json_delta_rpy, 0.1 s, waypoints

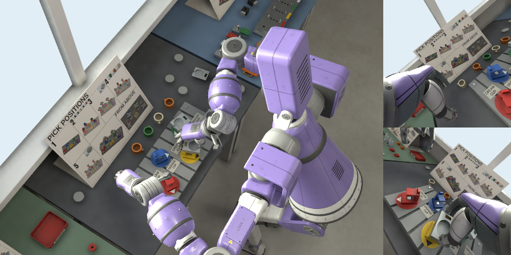R 372 122 114, 0 0 -100, 94 34 0, 52, tips 14 11 125, 23 78 125, 6 78 125, -10 42 56. L 439 390 183, 1 0 -100, -99 17 -1, 63, tips 15 -8 125, 23 -86 125, 7 -86 125, -10 -40 66. Base. Camera 32 742 1623, 22 -40 -89, -85 -52 2

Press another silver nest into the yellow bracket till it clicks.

{"right": {"position": {"x": 4.4, "y": 0.3, "z": -4.0}, "rotation": {"roll": 0.3, "pitch": 1.2, "yaw": -1.8}, "grip": 0.38, "thumb": {"thumb_x": 3.3, "thumb_y": 35.3, "thumb_z": -8.6}, "index": {"index_x": -1.4, "index_y": -17.5, "index_z": -3.7}, "middle": {"middle_x": -0.8, "middle_y": -17.7, "middle_z": -5.4}, "ring": {"ring_x": 0.0, "ring_y": 0.0, "ring_z": -0.1}}, "left": {"position": {"x": -0.1, "y": 0.2, "z": 0.4}, "rotation": {"roll": 0.0, "pitch": -0.1, "yaw": -0.5}, "thumb": {"thumb_x": 0.0, "thumb_y": -0.3, "thumb_z": 0.0}, "index": {"index_x": 0.0, "index_y": 0.2, "index_z": 0.0}, "middle": {"middle_x": 0.0, "middle_y": -0.7, "middle_z": 0.0}, "ring": {"ring_x": 0.0, "ring_y": -0.1, "ring_z": -0.5}}}
